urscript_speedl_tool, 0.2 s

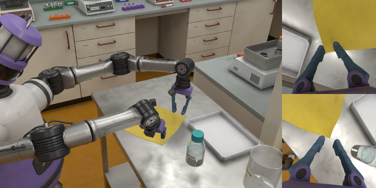R 66 759 898, 25 84 49, 91 -3 -40, 26. L 174 793 1102, -7 99 -13, -91 -1 42, 26. Camera 842, 0 54 84, 100 0 0

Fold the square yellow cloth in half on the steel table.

speedl(in_tool([-0.016, 0.026, 0.111, -0.14, 0.16, 0.48]), a=5) # right
rq_move(189) # right
speedl(in_tool([-0.069, -0.025, -0.004, -0.05, 0.01, 0.44]), a=5) # left
rq_move(189) # left
